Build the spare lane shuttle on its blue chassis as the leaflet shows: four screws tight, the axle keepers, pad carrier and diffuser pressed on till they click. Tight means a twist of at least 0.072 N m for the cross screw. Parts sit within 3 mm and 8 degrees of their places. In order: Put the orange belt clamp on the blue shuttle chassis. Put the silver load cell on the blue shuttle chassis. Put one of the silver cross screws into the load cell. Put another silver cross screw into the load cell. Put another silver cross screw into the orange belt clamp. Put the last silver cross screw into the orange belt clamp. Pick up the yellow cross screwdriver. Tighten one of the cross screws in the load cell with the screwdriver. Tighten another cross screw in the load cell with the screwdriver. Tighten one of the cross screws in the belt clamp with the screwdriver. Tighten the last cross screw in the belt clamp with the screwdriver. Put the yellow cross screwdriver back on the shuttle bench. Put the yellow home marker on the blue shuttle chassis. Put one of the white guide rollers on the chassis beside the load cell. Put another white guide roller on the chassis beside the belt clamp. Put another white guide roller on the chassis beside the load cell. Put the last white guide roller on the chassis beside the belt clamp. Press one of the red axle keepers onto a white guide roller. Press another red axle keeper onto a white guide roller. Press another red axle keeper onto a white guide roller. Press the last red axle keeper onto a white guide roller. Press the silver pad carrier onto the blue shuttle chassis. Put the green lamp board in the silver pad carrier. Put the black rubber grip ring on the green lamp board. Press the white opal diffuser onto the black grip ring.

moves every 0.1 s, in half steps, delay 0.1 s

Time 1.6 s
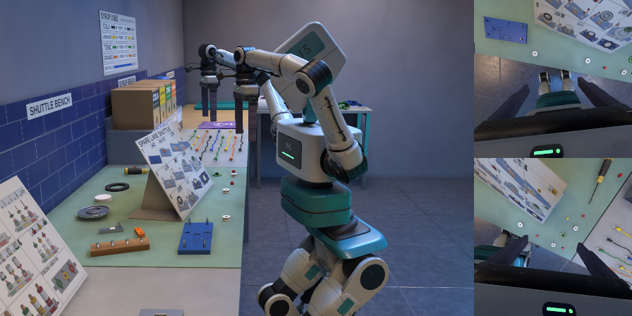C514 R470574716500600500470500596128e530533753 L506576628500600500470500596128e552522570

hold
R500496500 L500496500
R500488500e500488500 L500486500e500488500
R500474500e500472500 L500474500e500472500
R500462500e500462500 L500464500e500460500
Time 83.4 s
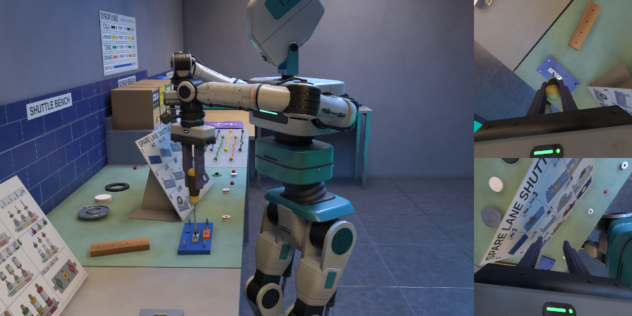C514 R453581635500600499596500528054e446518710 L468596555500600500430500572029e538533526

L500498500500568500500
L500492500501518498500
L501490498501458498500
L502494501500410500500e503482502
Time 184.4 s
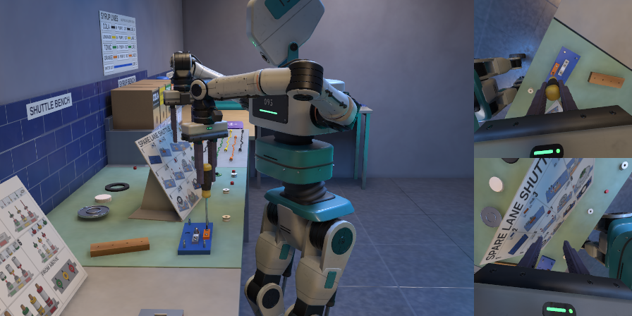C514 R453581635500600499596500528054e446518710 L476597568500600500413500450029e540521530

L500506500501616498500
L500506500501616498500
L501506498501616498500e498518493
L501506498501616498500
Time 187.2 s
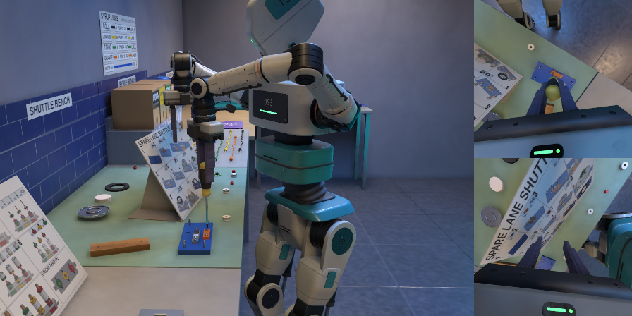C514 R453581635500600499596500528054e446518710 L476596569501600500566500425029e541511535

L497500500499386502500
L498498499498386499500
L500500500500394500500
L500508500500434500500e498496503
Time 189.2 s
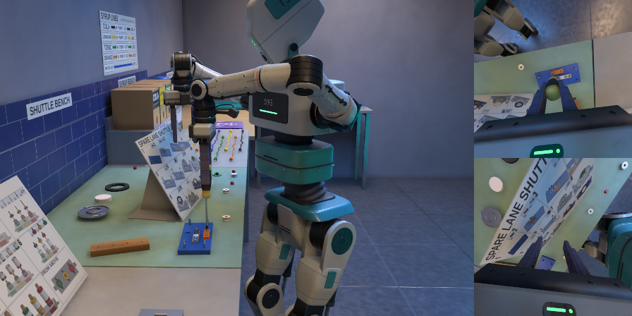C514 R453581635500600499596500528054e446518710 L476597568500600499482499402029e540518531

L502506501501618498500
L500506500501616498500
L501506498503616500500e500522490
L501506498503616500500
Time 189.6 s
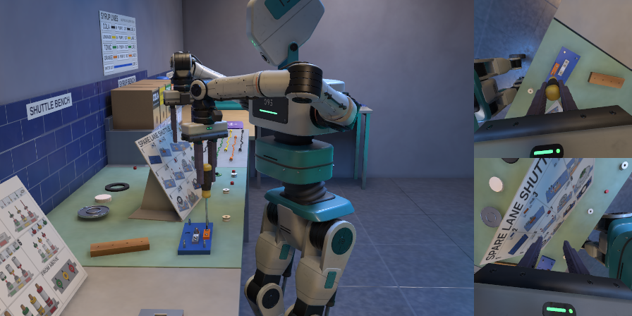C514 R453581635500600499596500528054e446518710 L476597568500600499413500450029e539522529

L502506501501616498500
L500506500501616498500
L500506500501616498500e495518496
L500506500501616498500
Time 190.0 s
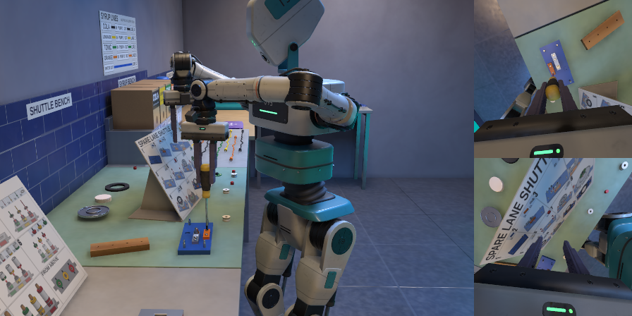C514 R453581635500600499596500528054e446518710 L476597568500600499406500533029e539527527

L502506501501618498500
L500504500501618498500e498516496
L500504500501608498500
L502498501501568498500
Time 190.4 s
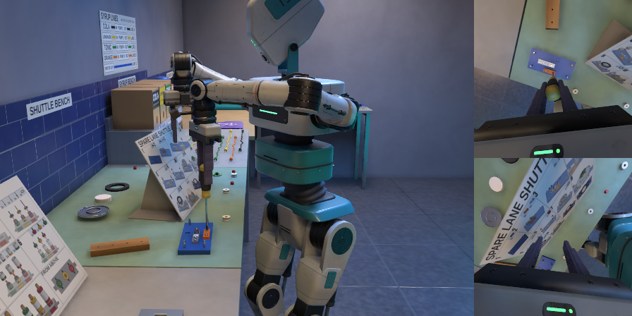C514 R453581635500600499596500528054e446518710 L475597568500600500464500593029e538530527

L502492501501518498500
L503490500501458498500
L503494500500410500500
L501498498498390499500e505480504
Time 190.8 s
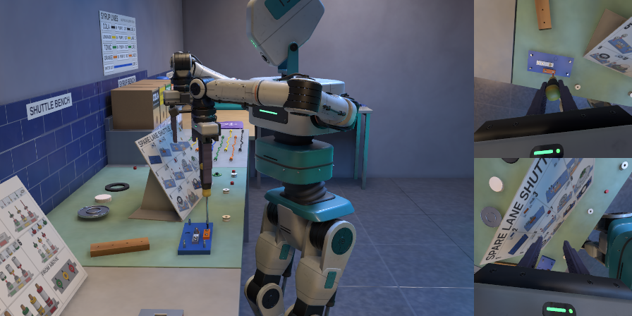C514 R453581635500600499596500528054e446518710 L476596568500600500460500591029e538530527

L500500500500386500500
L500500500500386500500
L503500500500386500500e504480505
L502500501500386500500
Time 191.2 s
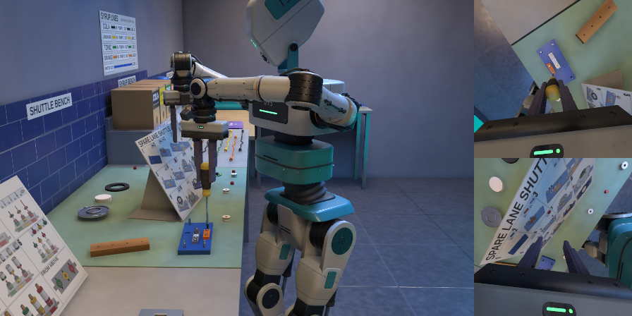C514 R453581635500600499596500528054e446518710 L476596568500600500404500529029e539527527

L500498503500386500500
L500500503500388500500
L499500502500388500500e503476510
L502500501500386500500
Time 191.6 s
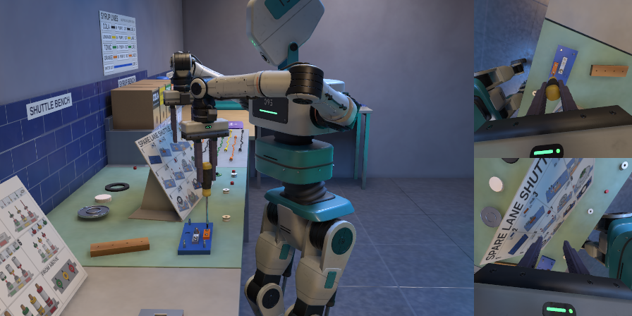C514 R453581635500600499596500528054e446518710 L476596568500600500415500447029e540523529

L500498500500386500500
L500498500500386500500
L499500502500386500500e500476513
L499500502498386499500
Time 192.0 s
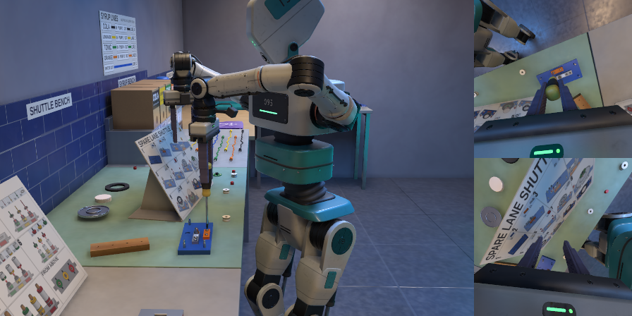C514 R453581635500600499596500528054e446518710 L476596568500600501486501401029e540518530

L499498502498386499500
L499498502500386500500
L500500500500386500500e504470518
L500500500498386499500
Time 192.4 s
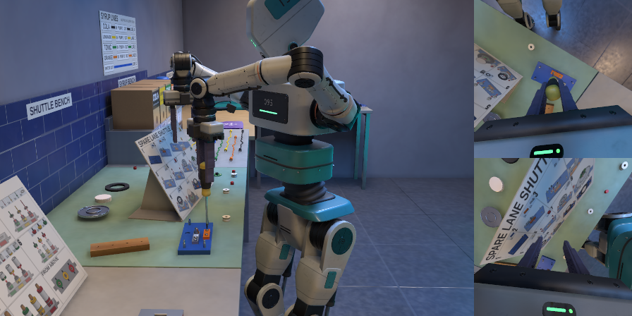C514 R453581635500600499596500528054e446518710 L476596569500600501566500425029e540513533

L497498500498386499500
L498498499499386502500
L498500499499394502500
L500508500500434500500
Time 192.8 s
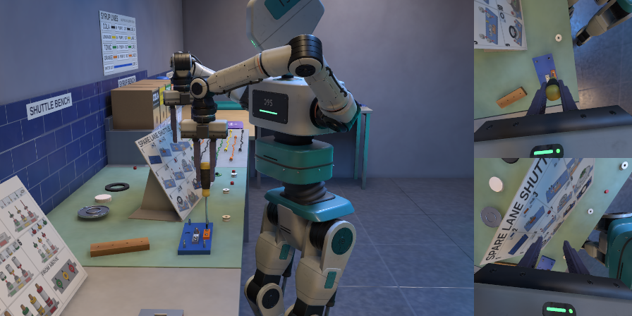C514 R453581635500600499596500528054e446518710 L475596568500600500600500501029e541507538

L500514500
hold
L500506500
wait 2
L502506501500544500500
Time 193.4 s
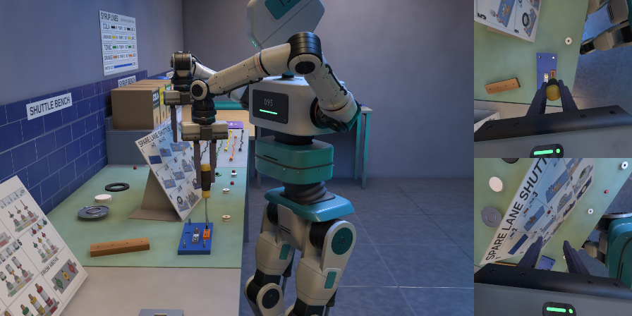C514 R453581635500600499596500528054e446518710 L475597569500600500598500520029e540505540

L502506501500588500500e499520484
L503506500501606498500
L501506498501608498500
L503506500503606500500
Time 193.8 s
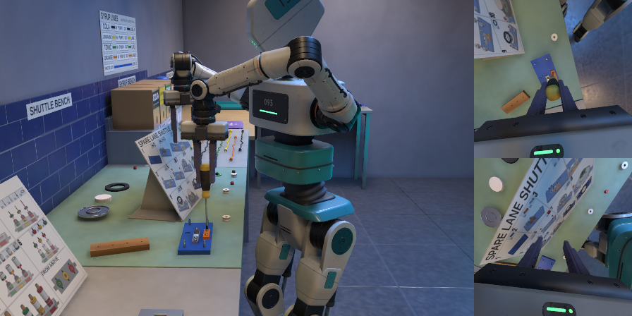C514 R453581635500600499596500528054e446518710 L476597569500600499595500469029e540508537

L503506500503606500500
L503508500502608501500e499524484
L503508500501608498500e500520487
L503508500501606498500
